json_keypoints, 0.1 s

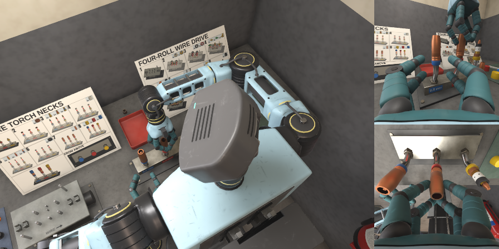R 340 36 182, -26 0 -97, 1 -100 0, 19, tips 19 -17 130, 19 18 131, -19 5 130, -19 -5 130. L 290 151 120, 90 -38 22, -39 -92 0, 42, tips 19 29 131, 19 -30 132, -19 -29 131, -19 29 131. Base. Camera -88 165 1079, 45 -23 -86, -49 -87 -2
{"right": {"points": [371.2, 35.9, 298.3, 339.9, 54.9, 182.4, 340.1, 16.1, 182.4], "thumb": [19.0, -17.3, 129.6], "index": [18.6, 17.8, 130.6], "middle": [-18.6, 4.9, 129.9], "ring": [-18.6, -4.6, 130.0]}, "left": {"points": [181.9, 196.9, 93.4, 277.7, 122.6, 119.6, 301.9, 179.9, 119.6], "thumb": [18.6, 28.8, 131.1], "index": [18.6, -29.6, 131.5], "middle": [-18.6, -28.6, 131.4], "ring": [-18.6, 28.9, 131.1]}, "base": [0.0, 0.0, 0.000]}

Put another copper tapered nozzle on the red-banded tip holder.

{"right": {"points": [370.8, 35.6, 295.8, 339.4, 47.4, 179.9, 339.6, 23.2, 180.0], "thumb": [18.9, 5.5, 118.5], "index": [19.6, -18.9, 108.2], "middle": [-18.6, -27.5, 105.2], "ring": [-18.6, 27.7, 105.2]}, "left": {"points": [182.2, 197.0, 93.3, 278.0, 122.8, 119.6, 302.2, 179.9, 119.5], "index": [18.6, -29.2, 131.5], "middle": [-18.6, -28.4, 131.1], "ring": [-18.6, 29.2, 131.1]}, "base": [-0.1, 0.0, 0.000]}
